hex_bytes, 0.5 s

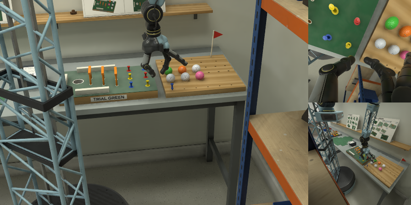R -8 740 1575, 6 100 6, 89 -8 45, 24, tips 0 -25 176, 30 125 157, 0 22 178, -30 125 157. Base. Camera 832, -2 50 87, 100 3 0

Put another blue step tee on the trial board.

6DF9968747F2792AF9D72800800800800800800800800800800800800800800800
